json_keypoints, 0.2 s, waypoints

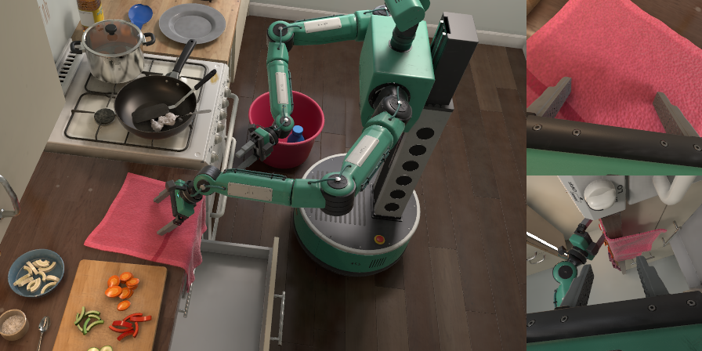R 542 355 871, 61 78 -11, -16 -1 -99, 57. L 759 626 890, 68 21 -70, 30 -95 0, 110. Camera 465 1540 2291, 0 -62 -78, -99 -9 8
{"right": {"points": [468.3, 261.7, 884.0, 548.3, 355.8, 909.4, 535.8, 355.1, 832.9]}, "left": {"points": [678.1, 600.9, 974.2, 779.0, 564.6, 889.7, 739.8, 688.3, 889.5]}}

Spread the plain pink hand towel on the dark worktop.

{"right": {"points": [468.7, 261.5, 883.8, 548.8, 355.5, 909.2, 536.3, 354.9, 832.8]}, "left": {"points": [708.7, 589.0, 973.6, 810.6, 555.9, 889.1, 767.4, 678.3, 888.8]}}
